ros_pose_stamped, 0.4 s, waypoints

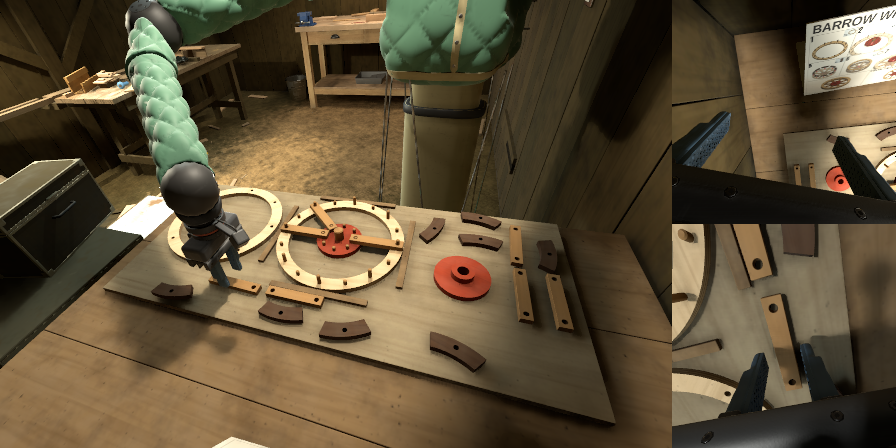R 802 -273 54, 0 0 -100, 100 7 0, 36. L 947 374 432, 20 2 -98, -24 -97 -7, 110. Camera 1092 141 531, -68 -36 -64, -40 91 -9
right_pose: {position: {x: 0.8019, y: -0.2735, z: 0.0539}, orientation: {x: -0.681, y: -0.732, z: 0.000, w: 0.001}}
right_gripper: {position: 0.0357}
left_pose: {position: {x: 0.9471, y: 0.3745, z: 0.4315}, orientation: {x: -0.987, y: 0.122, z: -0.099, w: 0.024}}
left_gripper: {position: 0.1100}

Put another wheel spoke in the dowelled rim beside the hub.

right_pose: {position: {x: 0.8019, y: -0.2733, z: 0.0265}, orientation: {x: -0.681, y: -0.732, z: 0.000, w: 0.000}}
left_pose: {position: {x: 0.9475, y: 0.3743, z: 0.4313}, orientation: {x: -0.987, y: 0.122, z: -0.099, w: 0.024}}
